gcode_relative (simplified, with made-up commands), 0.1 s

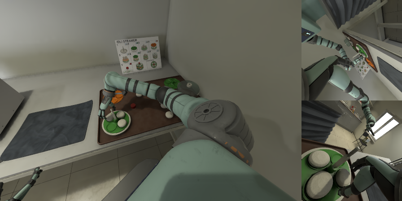R 475 -122 1059, 0 0 -100, -22 98 0, 60, tips 13 3 105, 18 75 105, 3 76 105. L 369 225 1140, 90 -38 -21, 39 92 0, 81, tips 13 10 103, 18 -89 104, 3 -90 105. Base. Head -44 47. Camera 53 -54 1550, 49 -47 -73, -69 -72 1

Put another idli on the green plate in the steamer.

T1 G91 G1 X5.4 Y-19.4 Z5.9 A0.3 B-0.4 C-2.7 S67.7
T1 M100 (thumb) 0.0 -1.0 0.0
T1 M100 (index) 0.0 1.0 0.0
